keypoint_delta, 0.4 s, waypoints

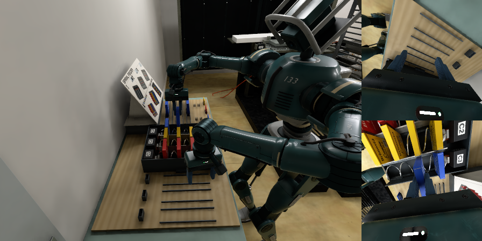R -39 489 819, 0 100 -10, -100 0 -1, 15. L 45 529 440, -4 100 5, -96 -3 -26, 72. Base. Camera 678, -3 55 84, 100 5 0

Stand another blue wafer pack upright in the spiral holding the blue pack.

R501511499495499501504499501 L500500500504500501496500499 B500500500
